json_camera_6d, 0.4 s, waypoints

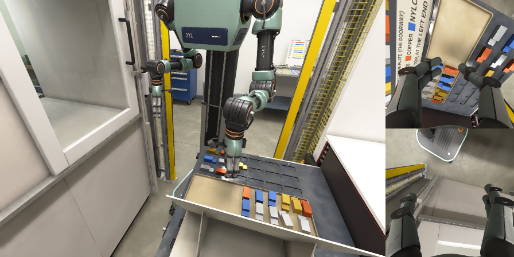R -193 -108 1020, -2 86 50, 0 50 -86, 126, tips 0 -75 146, 12 74 147, -12 74 147. L 130 149 643, -2 86 50, -2 -50 86, 32, tips 0 25 146, 12 -24 146, -12 -24 147. Base. Camera 620, 2 -86 -51
{"right": {"position": [-0.193, -0.108, 1.020], "rotation": [1.000, 0.017, 0.012, 0.002, 0.502, -0.865], "gripper": 0.126, "thumb": [0.000, -0.075, 0.146], "index": [0.012, 0.074, 0.147], "middle": [-0.012, 0.074, 0.147]}, "left": {"position": [0.130, 0.149, 0.643], "rotation": [-1.000, -0.004, -0.026, -0.020, -0.504, 0.863], "gripper": 0.032, "thumb": [0.000, 0.025, 0.146], "index": [0.012, -0.024, 0.146], "middle": [-0.012, -0.024, 0.147]}, "base": [0.000, 0.000, 0.000]}

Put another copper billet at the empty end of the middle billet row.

{"right": {"position": [-0.192, -0.108, 1.019], "rotation": [1.000, 0.018, 0.013, 0.002, 0.507, -0.862], "gripper": 0.126, "thumb": [0.000, -0.075, 0.146], "index": [0.012, 0.074, 0.147], "middle": [-0.012, 0.074, 0.147]}, "left": {"position": [0.131, 0.151, 0.642], "rotation": [-0.999, -0.002, -0.035, -0.030, -0.508, 0.861], "gripper": 0.032, "thumb": [0.000, 0.024, 0.145], "index": [0.012, -0.023, 0.146], "middle": [-0.012, -0.023, 0.147]}, "base": [0.074, 0.004, 0.183]}
